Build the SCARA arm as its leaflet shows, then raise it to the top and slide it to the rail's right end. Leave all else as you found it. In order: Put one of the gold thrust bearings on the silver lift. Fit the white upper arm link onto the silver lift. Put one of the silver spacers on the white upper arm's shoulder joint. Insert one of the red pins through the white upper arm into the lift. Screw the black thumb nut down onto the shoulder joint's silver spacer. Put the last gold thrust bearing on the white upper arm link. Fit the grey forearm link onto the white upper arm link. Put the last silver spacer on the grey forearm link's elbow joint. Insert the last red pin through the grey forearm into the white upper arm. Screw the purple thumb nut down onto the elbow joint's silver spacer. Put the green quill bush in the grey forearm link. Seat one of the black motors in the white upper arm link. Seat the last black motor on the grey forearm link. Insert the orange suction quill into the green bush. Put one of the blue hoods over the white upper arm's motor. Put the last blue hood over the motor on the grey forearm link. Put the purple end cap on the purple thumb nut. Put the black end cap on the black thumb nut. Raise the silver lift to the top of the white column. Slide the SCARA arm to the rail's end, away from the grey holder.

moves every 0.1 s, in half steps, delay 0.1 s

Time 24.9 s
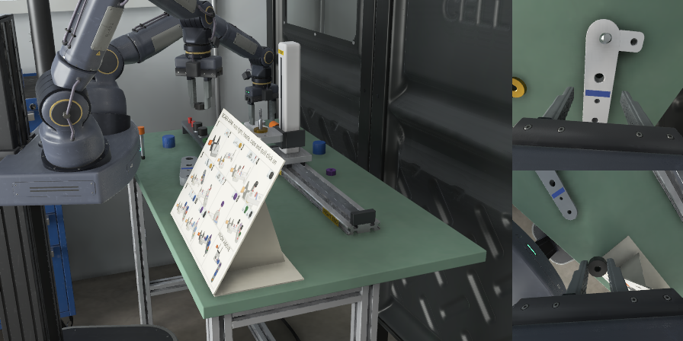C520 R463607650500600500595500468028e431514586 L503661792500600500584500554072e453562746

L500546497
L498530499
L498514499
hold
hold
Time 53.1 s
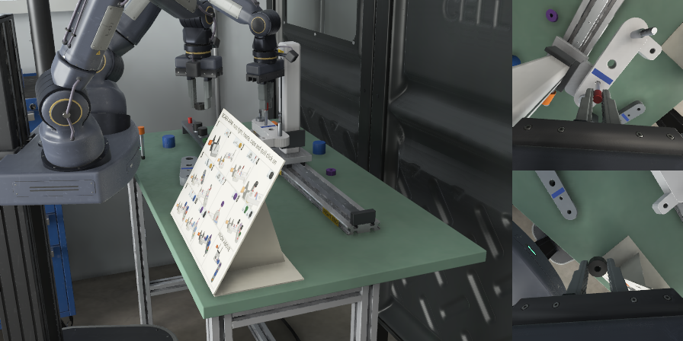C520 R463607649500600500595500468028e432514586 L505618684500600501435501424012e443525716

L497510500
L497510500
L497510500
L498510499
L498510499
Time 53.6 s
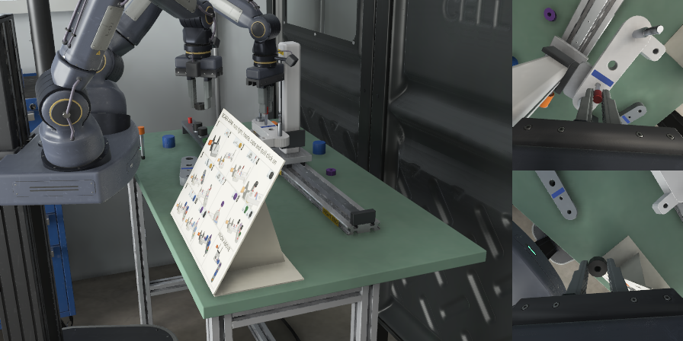C520 R463607649500600500595500468028e432514586 L505621684500600501435501424012e444526716

L498510499
L497510500
L497510500
L498510499
L498510499
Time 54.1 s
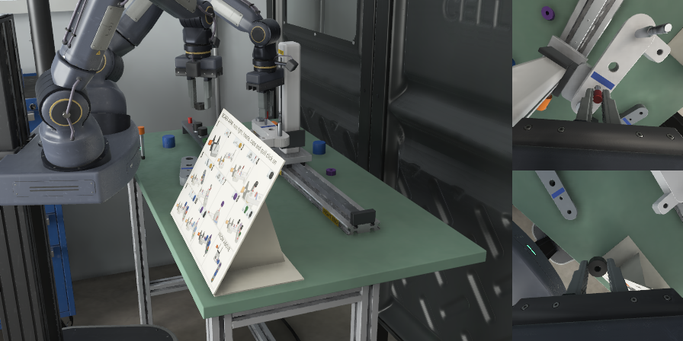C520 R463607649500600500595500468028e432514586 L505624684500600501435501424012e445527716

L498510499
L497510500
L497510500
L497508500
L498510499
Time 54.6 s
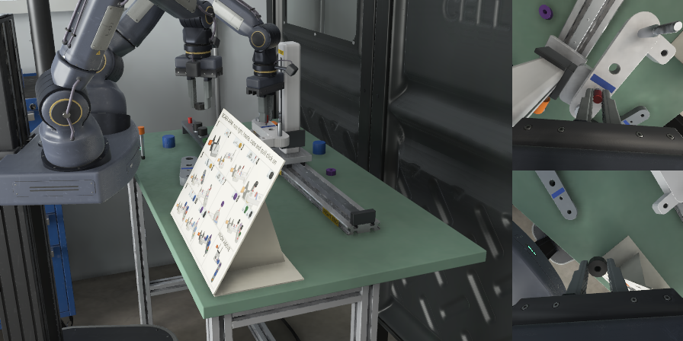C520 R463607649500600500595500468028e432514586 L505627684500600501435501424012e446528716

L498510499
hold
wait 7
L498498499500500500515
L498498499500500500512
hold
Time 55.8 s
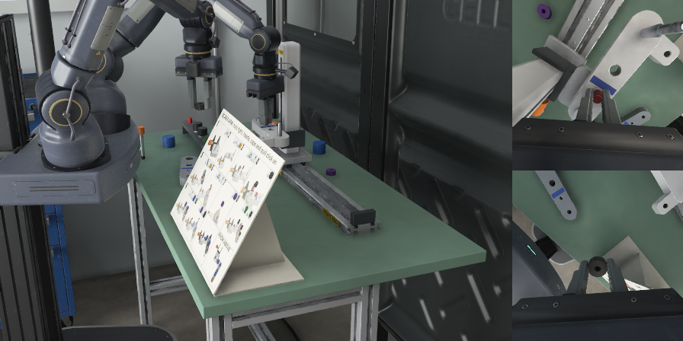C520 R463607649500600500595500468028e432514586 L505628684500600501435501424013e447528716

hold
L497494500
L497482500
L496460499
L493434499
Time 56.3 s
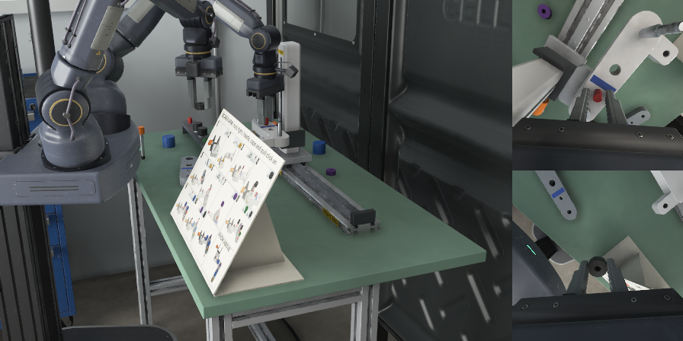C520 R463607649500600500595500468028e432514586 L505625684500600501435501424024e445527716

L485424503500500500539
L469438506
R502500504500498500500 L453464516
R510500513500494500500 L438500531
R523500529500488500500 L431530546500498500500
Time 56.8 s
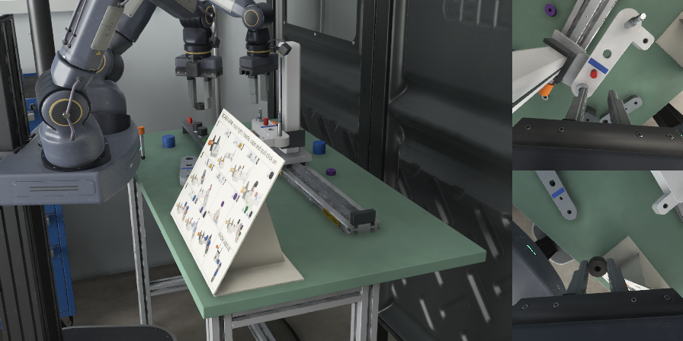C520 R463607650500600500595500469028e433515587 L497612686500600501435501424046e434519719

R542502550500480500500 L430550559500490500500
R556504567500472500500 L441556568500480500500
R566506578501468498500 L449560574500470500500
R567508582501468498500 L455556577498466499500
R569510583501466498500 L457556584500462500500
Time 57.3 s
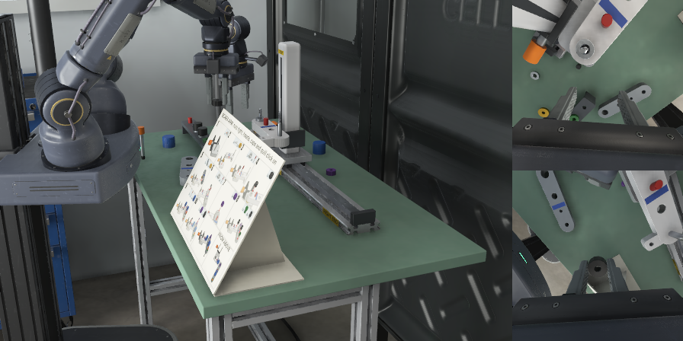C520 R477608666499600500600501490028e447524601 L482626703500600501448501414063e426517726

R567510582501466498500 L464552587500464500500
R569512580501466498500 L470550589500464500500
R569516580501466498500 L472548594500462500500
R563524575500468497500 L478544596500462500500
R551528563500472497500 L482542597501462498500
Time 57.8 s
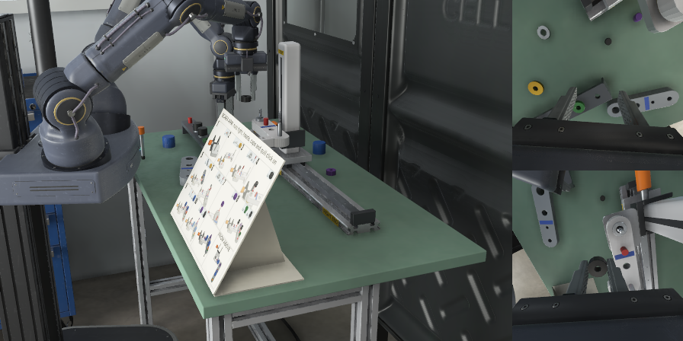C520 R496613689499600500597501523028e457542622 L473641729500600500483500401063e426520734

R531528538501480498500 L486540595501464498500
R516520516501488498500 L489540598500464500500
R505510504501494498500 L492538600500464500500
L495538597500464500500
L499540590501464498500
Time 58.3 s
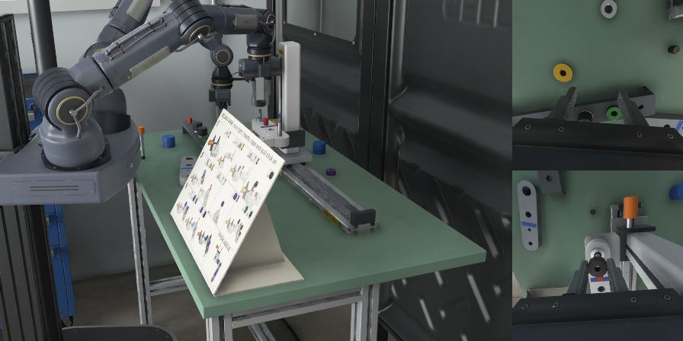C520 R501618695500600500594500534028e459549629 L471651752500600500512500401063e429528743

L500540575501470498500
L501534545501480498500
L501524521500488500500
L499510504502494501500
L498502499
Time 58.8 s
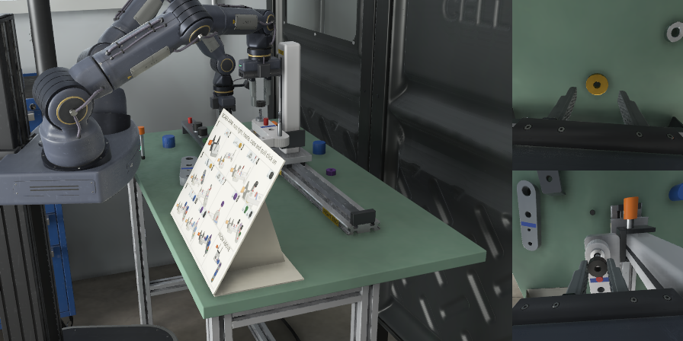C520 R501618695500600500594500533028e459549629 L472660766500600499533499405063e432536749

hold
hold
hold
R497502497
R497506497
R497510497
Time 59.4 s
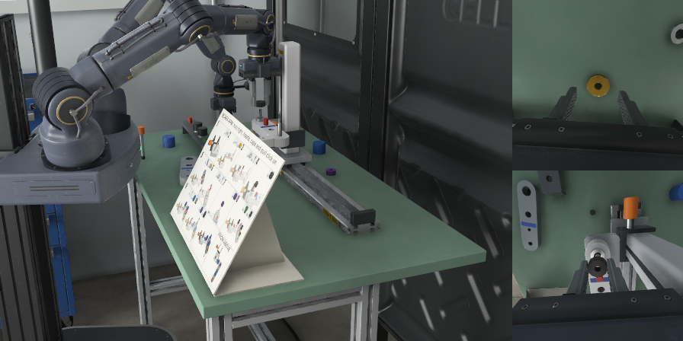C520 R501618695500600500594500533028e459549629 L472660766500600500533500406063e433536749

R497510497
R498510496
R498508496
R498510499
R498510499
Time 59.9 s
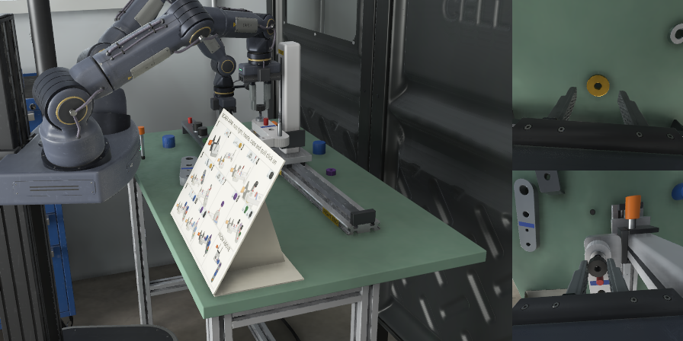C520 R501621695500600500594500533028e460550629 L472660766500600500533500406063e433536748

R497508497
R497508497
R497508497
R498510499
R498510499
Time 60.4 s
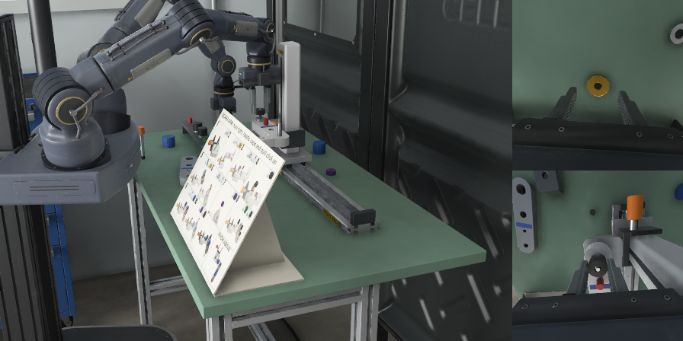C520 R501624695500600500594500533028e460551629 L472660766500600500533500406063e433536748

R497508497
R497502497
hold
hold
R497500497500542500500
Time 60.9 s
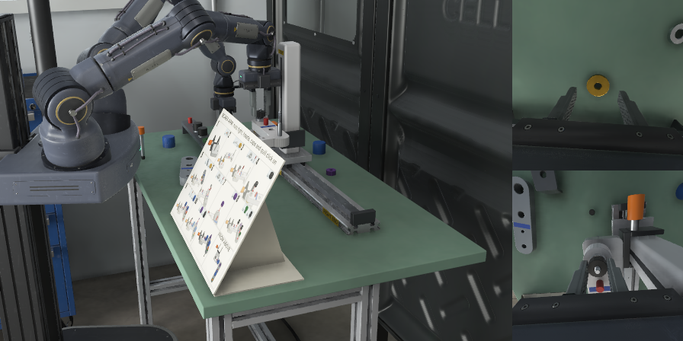C520 R501625695500600500594500533028e460552629 L472660766500600500533500406063e433536749

R497500497500586500500
R497500497500606500500e494496508
R497500497500604500500
R497500497500608500500
R497500497500608500500
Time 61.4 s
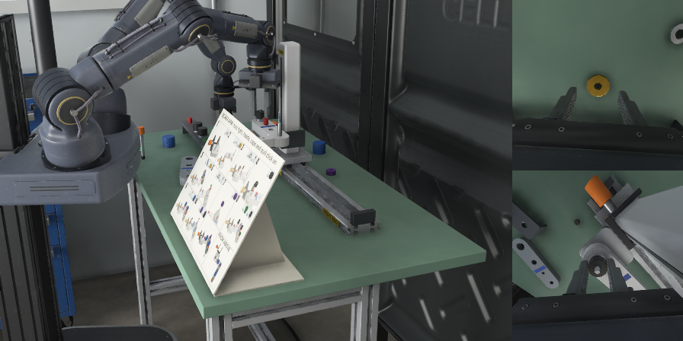C520 R501625695500600500586500450028e458549631 L472660766500600500533500406063e433536748

R497500497500608500500
R497500497500608500500
R496500499500608500500
R496500499500606500500
R496500499500606500500e494498511
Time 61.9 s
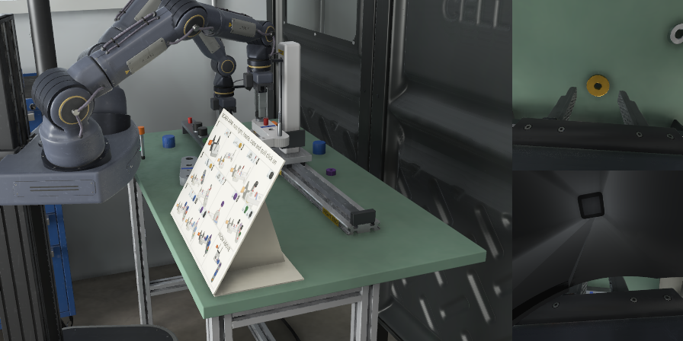C520 R501625695500600500507500400028e454546634 L472660766500600500533500406063e433536748

R496500499500606500500
R496500499500606500500
R496500499500606500500
R496500499500606500500
R496500499500608500500
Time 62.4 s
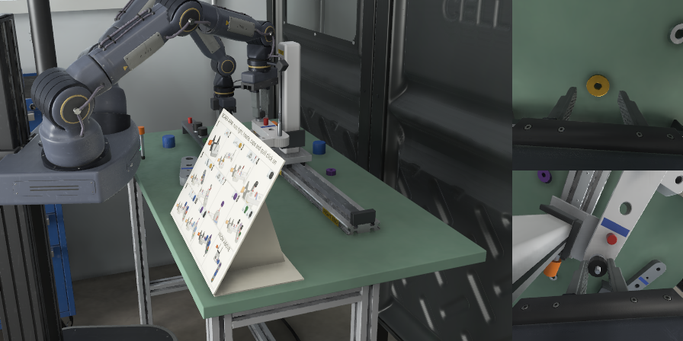C520 R501625694500600500422500438028e452545637 L472660766500600500533500406063e433536749

R496500499500604500500
R496500499500606500500
R496500499500608500500
R496500499500598500514
R497500500500564500509
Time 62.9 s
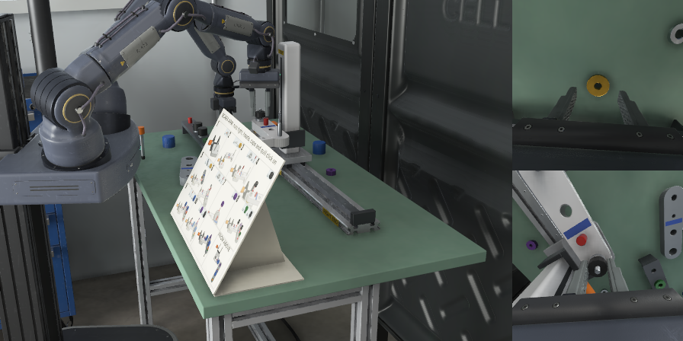C520 R501625694500600500403500526028e448543641 L472660766500600500533500406063e433536749

hold
hold
hold
R498502496
R498506496
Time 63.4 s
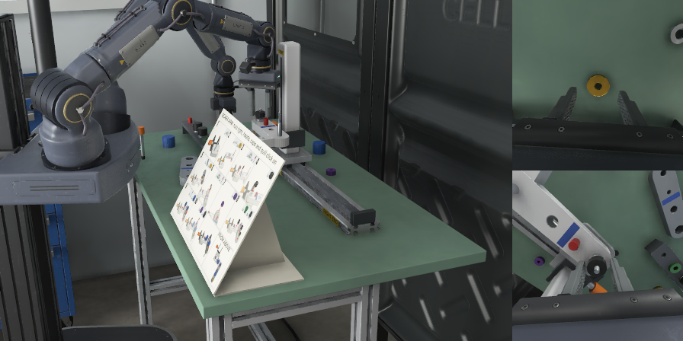C520 R501626695500600500407500537037e447544642 L472660766500600500533500406063e433536749

hold
hold
hold
R497498497500454500500
R498498499500408500500e517508483
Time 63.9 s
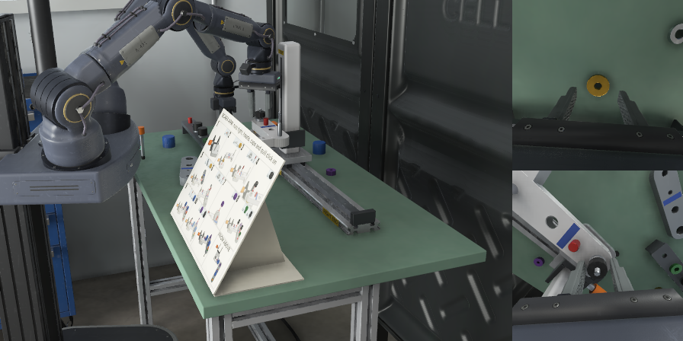C520 R501627695500600499403500526037e448544642 L472660766500600500533500406063e433536749

R498498499500386500500
R498498499502384501500
R497498497502386501500
R497498497500384500500
R497498497500386500500
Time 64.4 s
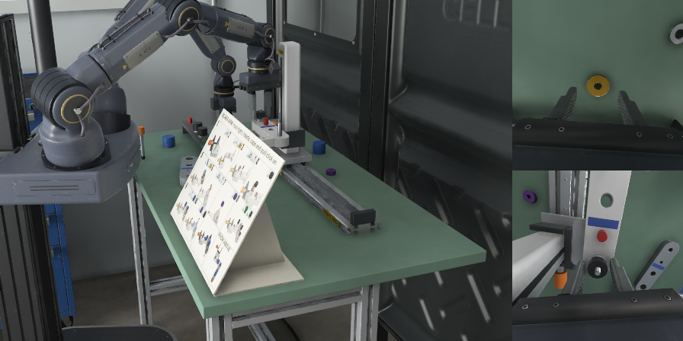C520 R501627695500600499436500423037e452545637 L472660766500600500533500406063e433536749

R497500497500386500500
R500500497500386500500
R498498499502384501500
R497498497502382501500e520516483
R497498497500386500500
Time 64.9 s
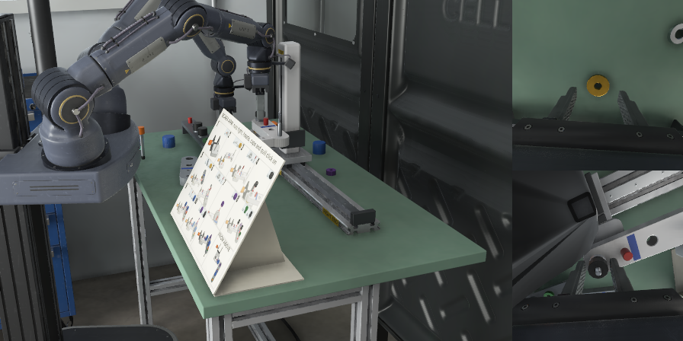C520 R501627695500600500534500406037e456548633 L472660766500600500533500406063e433536749

R497500497500384500500
R498498499501384498500
R500498497501386498500
R498498496500386500500
R497498497500386500500
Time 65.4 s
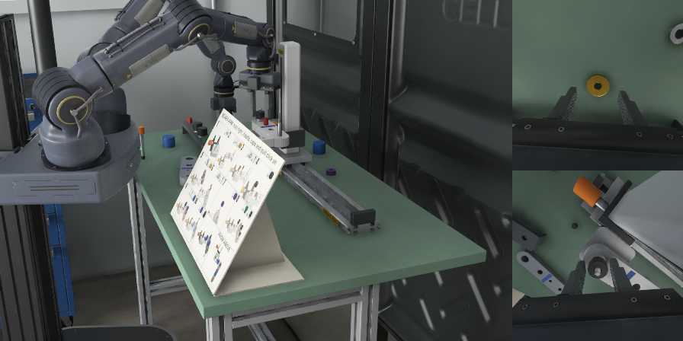C520 R501627695500600500596500471037e459550630 L472660766500600500533500406063e433536749

R498498499500386500500
R497498497500384500500e513520490
R496500499500384500500
R497500497500384500500
R498498499500392500500
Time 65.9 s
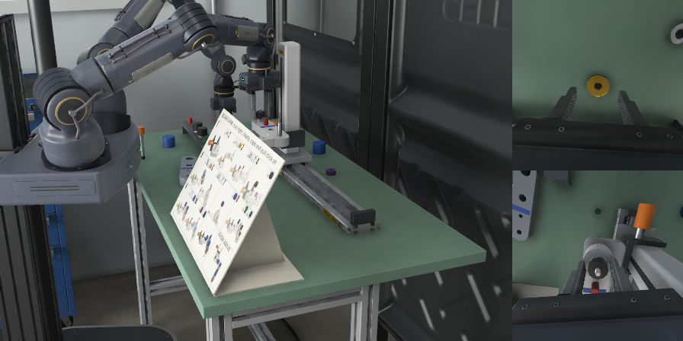C520 R501627695500600500567500575037e462554628 L472660766500600500533500406063e433536748

R498498499501430498500
hold
R498498496500496500500
R498498496500500500479
hold
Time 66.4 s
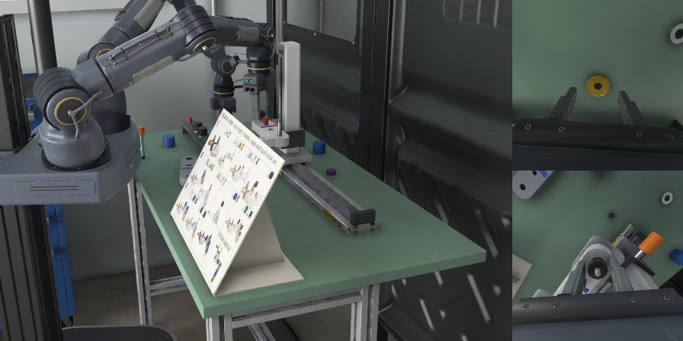C520 R501627695500600500549500587037e462555627 L472660766500600500533500406063e433536748

hold
R498498499
hold
hold
R497498497500508500500
R497498497500546500500
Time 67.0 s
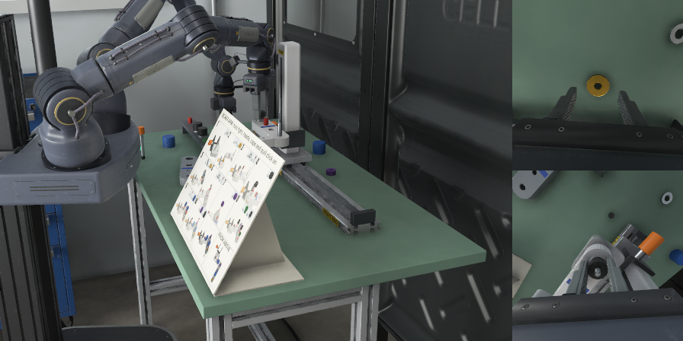C520 R501627695500600500549500587028e462554627 L472660766500600500533500406063e433536748

R497498497500588500500
R497498497500612500500
R497498497500616500500e494494508
R497498497500618500500
R497498497500616500500
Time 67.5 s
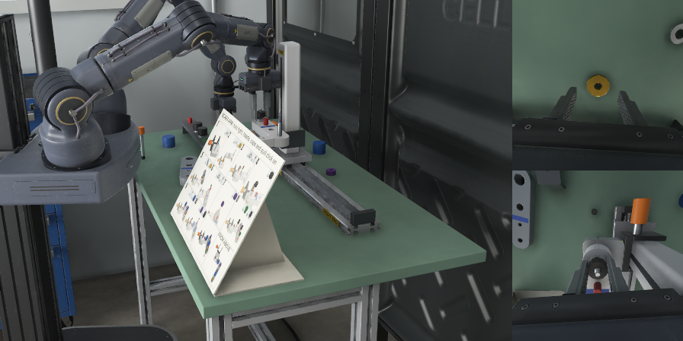C520 R501627695500600500599500512028e460552629 L472660766500600500533500406063e433536748

R497498497500616500500
R497498497500612500500
R497498497500614500500
R497496497500616500500
R497496497500616500500
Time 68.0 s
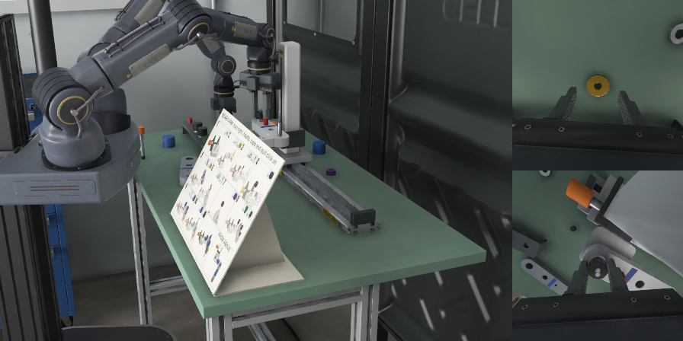C520 R501627695500600500560500420028e457548632 L472660766500600500533500406063e433536748

R496496499500616500500e491496511
R496496499500614500500
R496496499500616500500
R496496499500616500500
R496496499500616500500
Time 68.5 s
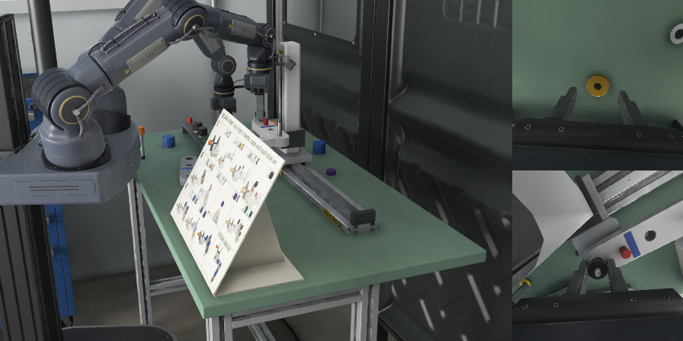C520 R501627694500600500472500404028e454546635 L472660766500600500533500406063e433536748

R496496499500616500500
R496496499500616500500
R496496499500614500500
R496496499500614500500
R496496499500614500500e490500515
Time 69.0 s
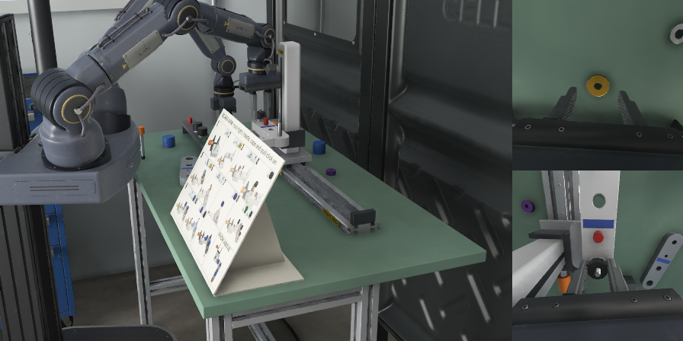C520 R501627694500600500403500476028e450544640 L472660766500600500533500406063e433536748

R496496499500608500500
R497496500500570500500
hold
hold
hold
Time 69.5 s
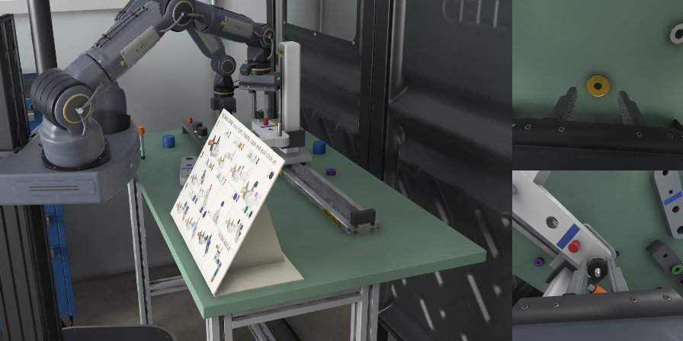C520 R501627694500600500407500537028e448544641 L472660766500600500533500406063e433536748

R497496500500500500515
R497496500500500500509
R497496500500498500500
hold
hold
hold
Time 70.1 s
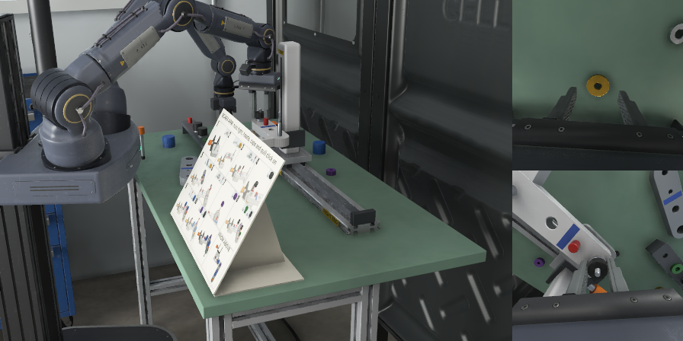C520 R501627695500600500407500537037e448544642 L472660766500600500533500406063e433536749

hold
hold
R498498496500474500500
R498498496500432500500
R498498496500398500500
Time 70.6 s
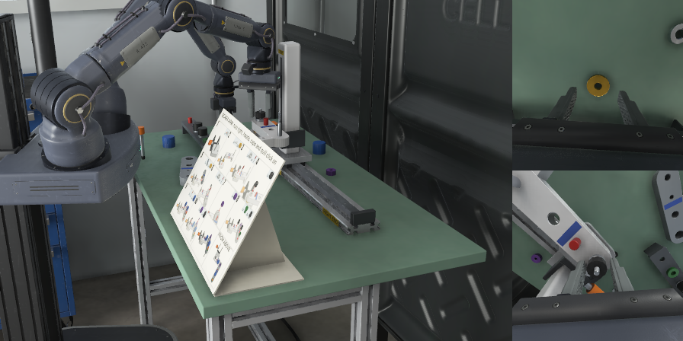C520 R501627695500600500401500515037e449544641 L472660766500600500533500406063e433536748

R497500497500388500500
R498498499500384500500
R498498499500384500500
R498498496502384501500
R497500497502386501500e519512480
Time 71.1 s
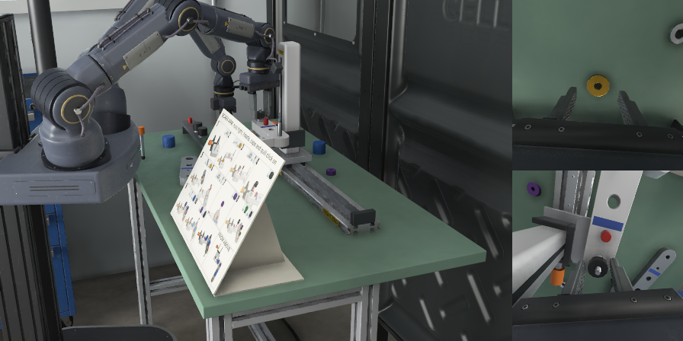C520 R501627695500600500444500417037e452545637 L472660766500600500533500406063e433536748

R497498497500384500500
R497498497500384500500
R498498499500384500500
R498498499500384500500
R497500497500384500500
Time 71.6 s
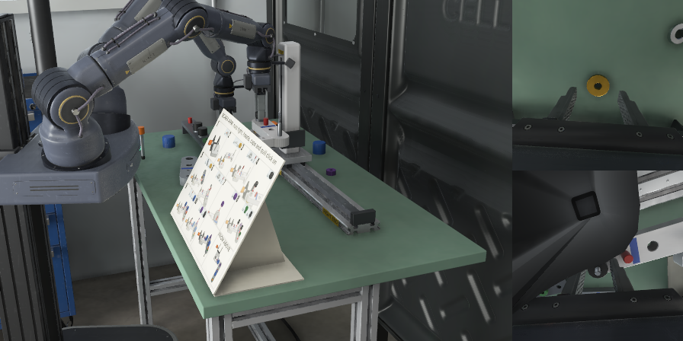C520 R501627695500600500534500406037e456548633 L472660766500600500533500406063e433536749

R497500497500384500500
R497498497500388500500
R498498499500386500500e516520487
R500498497500384500500
R498498496500386500500
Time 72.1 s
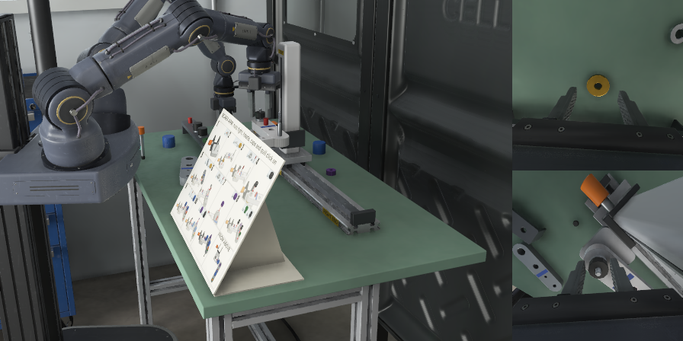C520 R501627695500600500598500481037e460551630 L472660766500600500533500406063e433536748

R497498497500384500500
R496498499502386501500
R498498499502384501500
R500498497501384498500
R498498499501410498500
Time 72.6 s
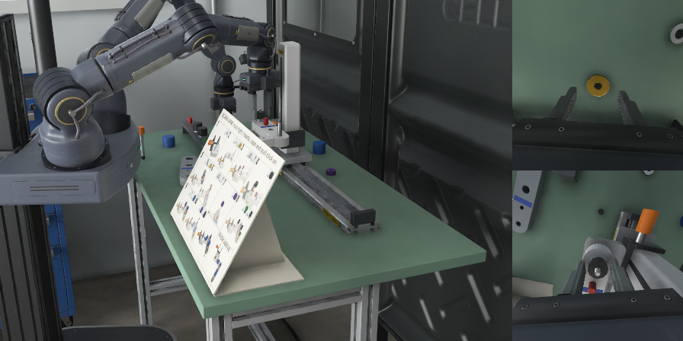C520 R501627695500600500559500581037e462554628 L472660766500600500533500406063e433536749

R497498497500452500500
hold
hold
R497498497500502500479
hold
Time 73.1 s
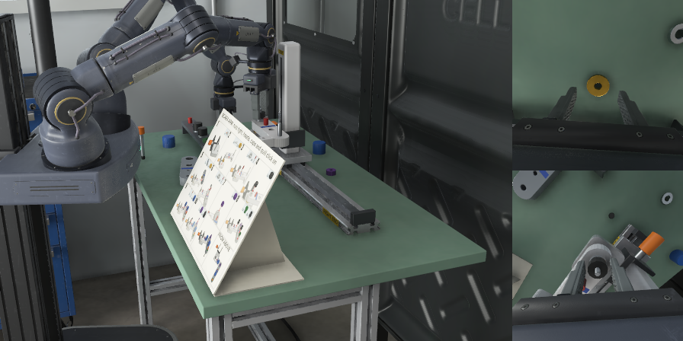C520 R501627695499600500549500587036e462555627 L472660766500600500533500406063e433536749

hold
hold
hold
hold
R498498499501524498500
R498498499501568498500e500500503
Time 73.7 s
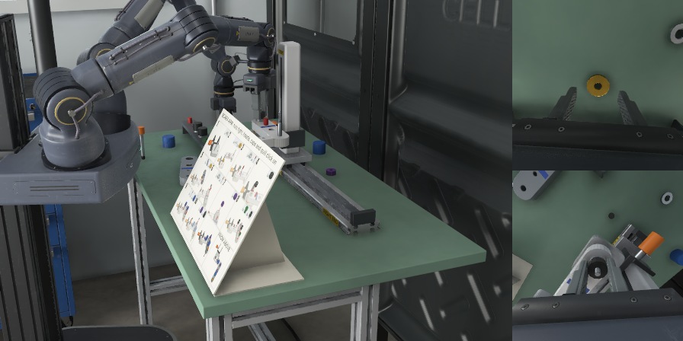C520 R501627695500600500554500584028e462554628 L472660766500600500533500406063e433536748

R498498499500602500500
R497498497500612500500
R497498497500616500500
R497498497500618500500
R497498497498616499500
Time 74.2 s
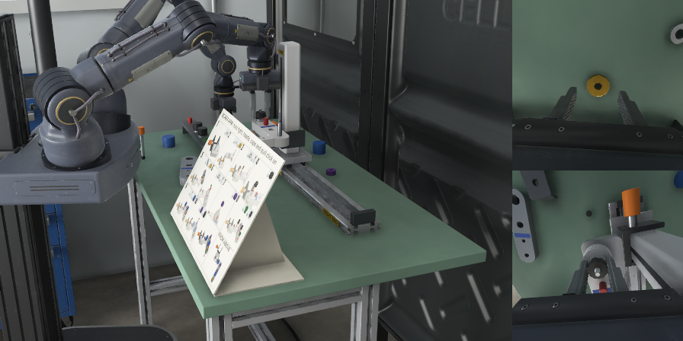C520 R501627695500600501600500501028e460551629 L472660766500600500533500406063e433536749

R497498497500614500500
R497498497500614500500
R497498497500616500500
R495498496500616500500e493496512
R495498496500616500500
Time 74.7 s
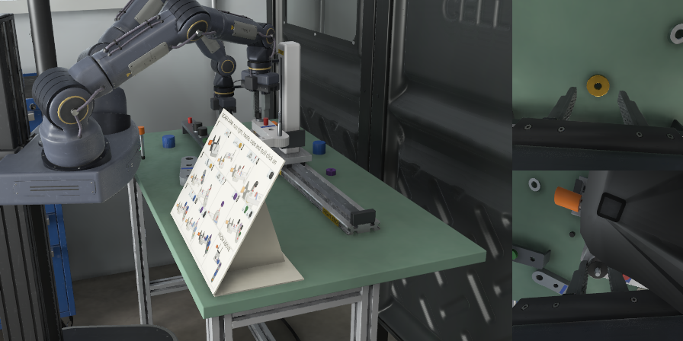C520 R501627695500600500551500414028e457548632 L472660766500600500533500406063e433536748

R494498498499614502500
R494498498499614502500
R496498499500614500500
R496498499500616500500
R496498499500616500500
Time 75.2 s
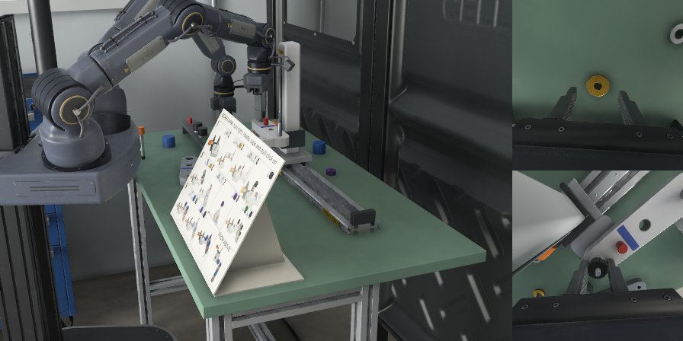C520 R501627694500600500453500412028e453546636 L472660766500600500533500406063e433536748

R496498499500616500500
R496498499500616500500e491498514
R496498499500616500500
R496498499500614500500
R496498499500614500500
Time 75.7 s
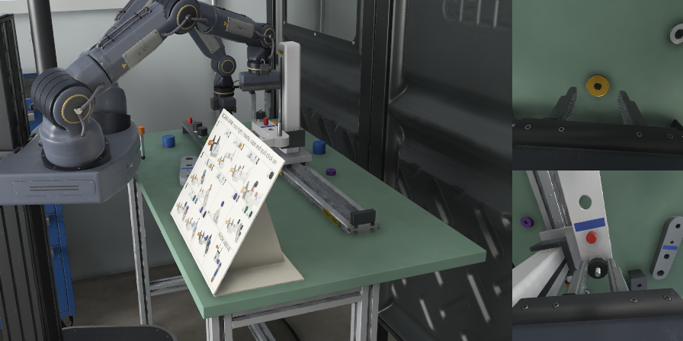C520 R501627694500600500400500497028e450544639 L472660766500600500533500406063e433536748

R497498500500590500500
R497498500500546500500
hold
hold
R497498500500498500515
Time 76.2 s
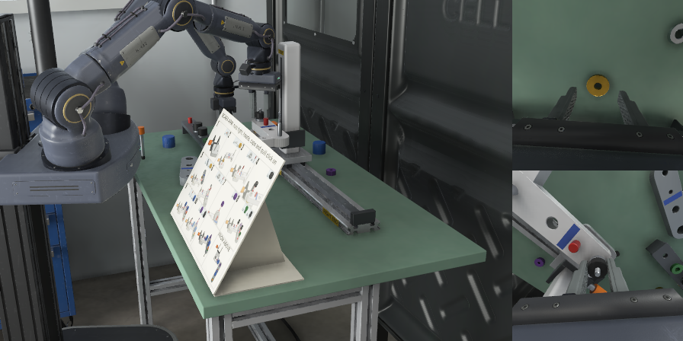C520 R501627694500600500407500537028e448544641 L472660766500600500533500406063e433536748

R497498500502498501509
hold
hold
hold
R497498497500500500500
R498498496500492500500
